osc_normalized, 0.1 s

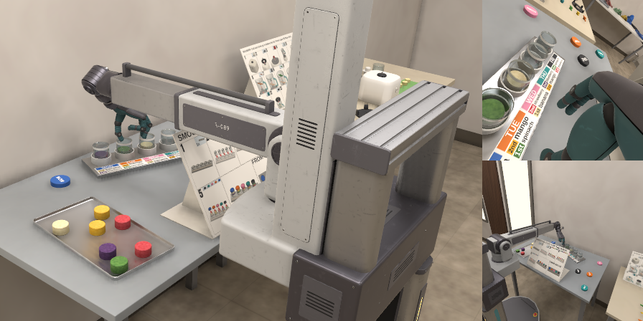R 729 -130 126, 1 -1 -100, -41 -91 0, 58, tips 15 11 122, 23 84 123, 7 84 123, -9 32 78, -18 32 70. Base. Camera -549 1120 914, 51 -74 -44, -80 -59 6

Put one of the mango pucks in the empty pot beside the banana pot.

[-0.049, 0.130, 0.005, 0.005, 0.001, 0.008, -0.24, 0.000, 0.000, 0.000, 0.000, 0.000, 0.000, 0.000, 0.000, 0.000, 0.000, 0.000, 0.000, 0.000, 0.000, 0.000, 0.000, 0.000, 0.000]
